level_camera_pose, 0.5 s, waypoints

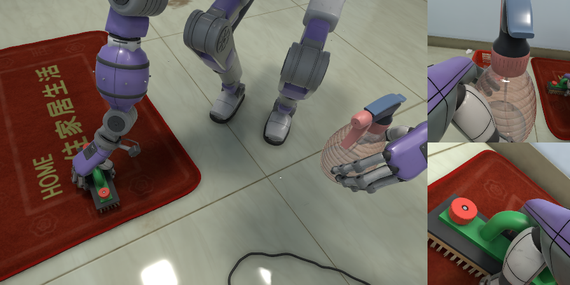R -259 753 437, 0 100 1, -85 0 -52, 46, tips 16 8 124, 22 69 125, 4 69 124, -12 68 121. L 283 409 313, -45 79 41, 65 -2 76, 81, tips 16 -1 124, 21 -96 125, 4 -97 125, -12 -90 122. Base. Camera 775, 7 78 62, 100 -9 0
R435688359500600501415500448046t500500500i500500500m500500500r500500500 L571602328455579541565498576081t500500500i500500500m500500500r500500500 B500500500

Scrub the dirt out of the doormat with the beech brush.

R435689360499600501415500448031t502547487i499479493m500492497r500496499 L571602328455579541565498576066t501456493i499531500m500515499r500505500
